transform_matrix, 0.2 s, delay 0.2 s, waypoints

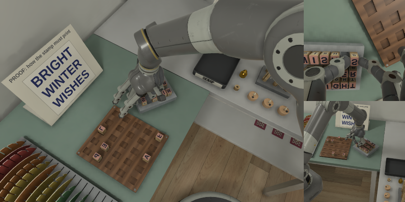R 658 56 50, 1 7 -100, 8 99 7, 13, tips 0 -20 175, 30 97 175, 0 17 178, -30 97 176. Camera 310 263 749, 40 -28 -87, -51 -86 5
matrix: -0.997 0.083 0.013 0.658 0.083 0.994 0.074 0.056 -0.007 0.075 -0.997 0.050; gripper: 0.013; thumb: 0.000 -0.020 0.175; index: 0.030 0.097 0.175; middle: 0.000 0.017 0.178; ring: -0.030 0.097 0.176

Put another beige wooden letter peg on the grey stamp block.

matrix: -0.996 0.090 0.014 0.657 0.091 0.993 0.073 0.057 -0.007 0.074 -0.997 0.049; gripper: 0.010; index: 0.030 0.095 0.175; middle: 0.000 0.018 0.178; ring: -0.030 0.096 0.175
